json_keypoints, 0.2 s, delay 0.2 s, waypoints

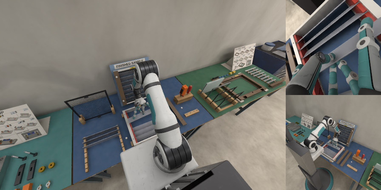R 459 -42 89, -63 0 -78, 78 -2 -63, 0, tips 0 -6 146, 95 -31 143, 5 6 148, -6 7 148, -89 -29 145. Base. Camera 14 155 922, 59 -26 -77, -40 -92 0
{"arm": {"points": [534.8, -41.5, 182.1, 451.5, -41.7, 95.2, 467.0, -42.2, 82.6], "thumb": [0.0, -5.9, 145.6], "index": [94.9, -31.0, 143.2], "middle": [4.6, 6.2, 148.5], "ring": [-6.5, 7.1, 147.6], "little": [-88.7, -28.7, 145.3]}, "base": [0.0, 0.0, 0.000]}

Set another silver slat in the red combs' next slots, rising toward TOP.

{"arm": {"points": [534.1, -44.3, 168.8, 445.5, -44.9, 86.1, 471.8, -45.8, 64.9], "thumb": [-1.0, 13.5, 131.5], "index": [99.6, -32.5, 139.6], "middle": [-11.4, -16.4, 128.7], "ring": [6.6, -8.9, 134.6], "little": [-88.7, -28.6, 145.4]}, "base": [0.2, -0.4, 0.000]}
